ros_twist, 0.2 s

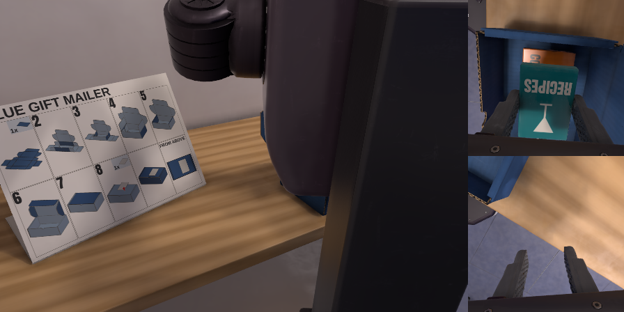R 421 -297 126, 0 0 -100, 94 -34 0, 40. L 355 -23 124, 0 0 -100, 83 56 0, 57. Base. Camera -427 159 498, 89 4 -46, 5 -100 1

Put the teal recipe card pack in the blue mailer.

right_twist: {linear: {x: 0.000, y: 0.000, z: 0.000}, angular: {x: 0.00, y: 0.00, z: 0.00}}
right_gripper: {position: 0.040}
left_twist: {linear: {x: 0.000, y: 0.001, z: -0.108}, angular: {x: 0.00, y: 0.00, z: 0.00}}
left_gripper: {position: 0.054}
cmd_vel: {linear: {x: 0.000, y: 0.000}, angular: {z: 0.00}}
